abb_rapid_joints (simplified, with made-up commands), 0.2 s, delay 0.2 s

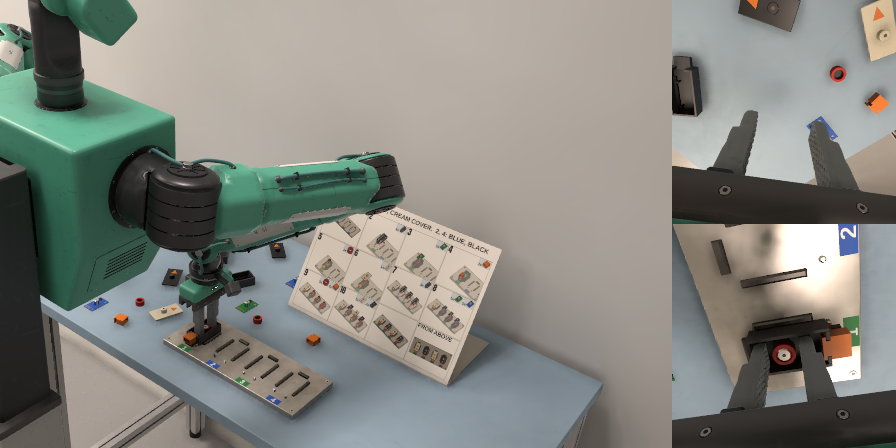R joints 82 16 -129 122 -122 61 27, 327 -53 39, 0 0 -100, -100 0 0, 27. L joints 88 52 -121 136 -115 69 -140, 356 212 133, 0 0 -100, -76 -65 0, 45. Torso joints 801. Base. Camera -720 -1057 1126, 72 48 -49, 59 -80 8
T_ROB_R: MoveAbsJ [82.4,16.1,-129.0,122.4,-121.8,61.0,27.2], v10, fine, tool0;
T_ROB_R: g_MoveTo 26.8;
T_ROB_L: MoveAbsJ [88.0,51.7,-120.6,136.2,-115.4,69.4,-139.9], v10, fine, tool0;
T_ROB_L: g_MoveTo 45.3;
Set_torso [800.5];
Set_base [0.0,0.0,0.0];

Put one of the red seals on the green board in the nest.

T_ROB_R: MoveAbsJ [85.9,18.6,-126.8,125.0,-117.8,62.0,26.6], v150, fine, tool0;
T_ROB_R: g_MoveTo 26.9;
T_ROB_L: MoveAbsJ [87.4,49.6,-117.4,129.1,-111.0,68.8,-135.4], v200, fine, tool0;
T_ROB_L: g_MoveTo 35.3;
Set_base [0.0,0.1,0.0];
